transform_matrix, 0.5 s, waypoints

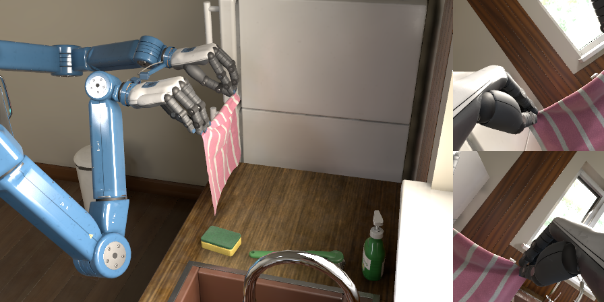R 622 -270 317, 49 -51 -71, 50 -50 71, 0, tips 21 54 178, 30 71 178, 5 69 178, -18 70 173, -40 73 155. L 792 -103 309, 49 -50 -71, -49 51 -71, 0, tips 21 -58 177, 30 -72 179, 5 -71 178, -18 -70 173, -39 -73 155. Camera 105 -1440 1001, 38 77 -52, 88 -47 -4
right matrix: 0.715 0.500 0.489 0.622 0.699 -0.502 -0.509 -0.270 -0.009 0.706 -0.708 0.317; gripper: 0.000; thumb: 0.021 0.054 0.178; index: 0.030 0.071 0.178; middle: 0.005 0.069 0.178; ring: -0.018 0.070 0.173; little: -0.040 0.073 0.155
left matrix: -0.718 -0.489 0.495 0.792 -0.696 0.511 -0.505 -0.103 -0.006 -0.707 -0.708 0.309; gripper: 0.000; thumb: 0.021 -0.058 0.177; index: 0.030 -0.072 0.179; middle: 0.005 -0.071 0.178; ring: -0.018 -0.070 0.173; little: -0.039 -0.073 0.155

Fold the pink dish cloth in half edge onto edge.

right matrix: 0.714 0.500 0.490 0.622 0.700 -0.501 -0.509 -0.270 -0.009 0.706 -0.708 0.317; thumb: 0.023 0.072 0.172; index: 0.029 0.062 0.175; middle: 0.006 0.065 0.176; little: -0.039 0.073 0.155
left matrix: -0.719 -0.493 0.490 0.792 -0.695 0.515 -0.502 -0.103 -0.005 -0.701 -0.713 0.309; thumb: 0.023 -0.073 0.172; index: 0.029 -0.063 0.176; middle: 0.006 -0.066 0.176
